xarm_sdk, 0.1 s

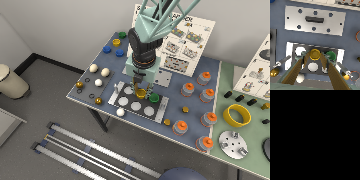R 520 -388 40, 0 0 -100, -100 0 0, 51. Base. Camera 404 -31 680, 20 -47 -86, -92 -39 0
arm.set_servo_cartesian([519.9, -388.2, 39.6, -180.0, -0.1, -89.9])
arm.set_gripper_position(246)
base.move(0.0, 0.0, 0.0)

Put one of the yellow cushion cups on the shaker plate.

arm.set_servo_cartesian([520.0, -388.2, 39.6, -179.9, -0.2, -89.9])
arm.set_gripper_position(315)
base.move(-0.1, 0.0, 0.0)
